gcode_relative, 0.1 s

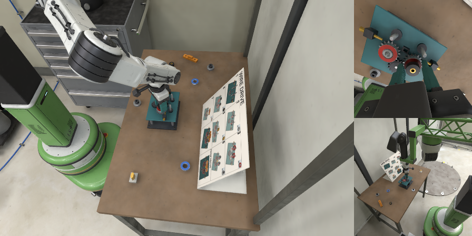R 619 -90 116, 0 0 -100, 61 -80 0, 38. Base. Camera 781 -702 935, -9 55 -83, 100 7 -6

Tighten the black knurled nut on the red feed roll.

G91 G1 X0.0 Y0.0 Z0.0 A0.0 B0.0 C0.0 S20.2
